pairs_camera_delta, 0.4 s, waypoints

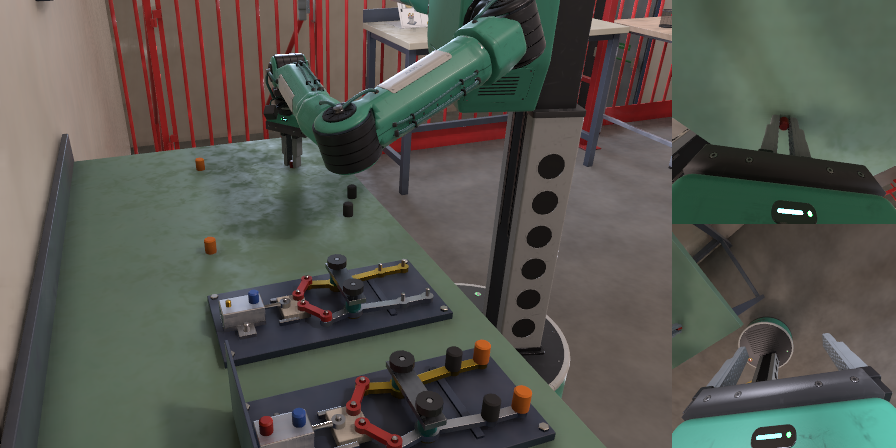R -86 -576 1634, 1 89 47, 3 -47 88, 110. L -101 -146 1392, 0 88 47, -84 -25 48, 14. Base. Camera 1397, 0 -88 -47

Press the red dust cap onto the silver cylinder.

R: position x=+0 y=+0 z=+0 | L: position x=-1 y=-10 z=-6 rotation rx=-0.2 ry=+0.1 rz=+0.0 grip=-14
